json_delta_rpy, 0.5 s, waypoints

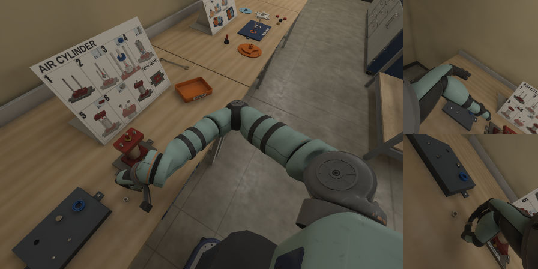R 495 -67 21, -1 0 -100, 96 28 -1, 3, tips 15 27 90, 15 48 92, 6 38 53. L 481 154 353, 52 -74 -43, -70 -66 28, 81, tips 13 10 103, 18 -89 104, 3 -89 105. Base. Camera 255 17 596, 24 -54 -81, -85 -52 10

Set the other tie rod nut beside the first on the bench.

{"right": {"position": {"x": 0.0, "y": 1.2, "z": -23.5}, "rotation": {"roll": 0.0, "pitch": -0.1, "yaw": 0.3}, "grip": 0.00, "thumb": {"thumb_x": 1.0, "thumb_y": 7.2, "thumb_z": -3.1}, "index": {"index_x": 2.0, "index_y": -7.4, "index_z": -3.5}, "middle": {"middle_x": 0.0, "middle_y": -0.4, "middle_z": 0.3}}, "left": {"position": {"x": -0.2, "y": -0.2, "z": 0.2}}, "base": {"forward": 0.1, "left": -0.1, "turn_left": 0.0}}
